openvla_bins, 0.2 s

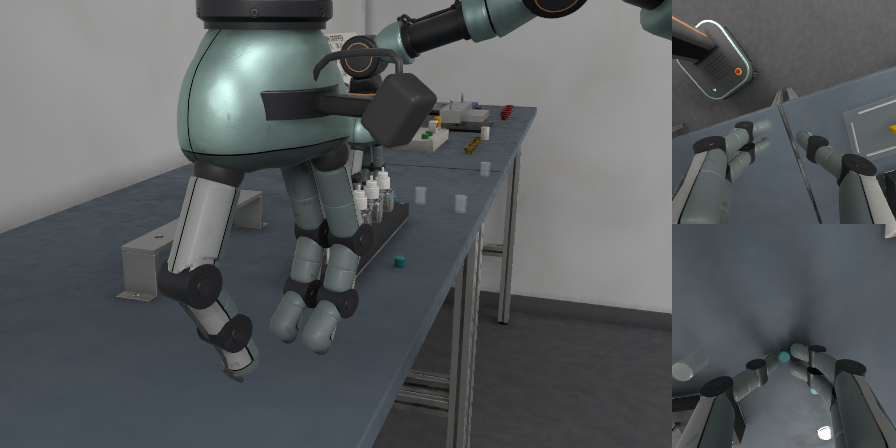R 48 -53 1238, 0 96 29, 42 -26 87, 13, tips 0 -15 146, 12 15 147, -12 14 147. L -32 54 355, 0 96 28, -64 21 -74, 26, tips 0 22 146, 12 -21 146, -12 -21 147. Base. Camera 1164, 0 -96 -28

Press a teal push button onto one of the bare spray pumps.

128 128 128 128 128 128 7 128 130 128 128 125 128 128 124 128 128 128 128 128 128 128 53 128 128 128 128 128 128 128 128 128 128 128 128
